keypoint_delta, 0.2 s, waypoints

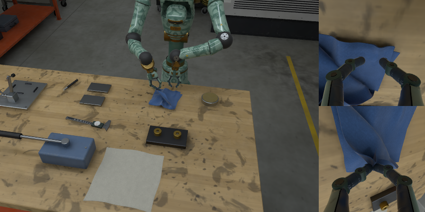R -9 879 1120, 33 91 -24, 91 -37 -16, 0, tips 0 -4 95, 0 6 95. L 81 905 1178, -3 98 -17, 98 0 -17, 17, tips 0 14 96, 0 -13 96. Camera 1829, 0 67 75, 100 0 0

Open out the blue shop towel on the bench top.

Rt500511494i500483491 L499512493493499502506499500t500497499i500506498
